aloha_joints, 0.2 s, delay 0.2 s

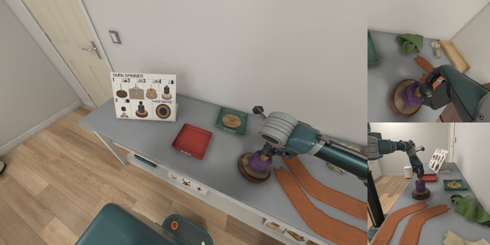R joints 87 47 -94 119 54 -107 123, 499 -183 174, 0 0 -100, 58 -81 0, 35, tips 15 21 124, 23 71 125, 6 71 125, -10 40 66, -21 40 59. Torso joints 692. Base. Camera 124 30 632, 60 29 -75, 43 -90 0
[1.512, 0.827, -1.636, 2.077, 0.947, -1.867, 2.142, 0.36, 0.015, 0.021, 0.124, 0.023, 0.071, 0.125, 0.006, 0.071, 0.125, -0.010, 0.040, 0.066, -0.021, 0.040, 0.059, 0.692, 0.000, 0.000, 0.000]

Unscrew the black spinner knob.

[1.550, 0.849, -1.667, 2.103, 0.946, -1.818, 2.084, 0.19, 0.015, 0.029, 0.123, 0.024, 0.067, 0.125, 0.006, 0.066, 0.124, -0.010, 0.040, 0.066, -0.021, 0.040, 0.058, 0.687, 0.000, 0.000, 0.000]
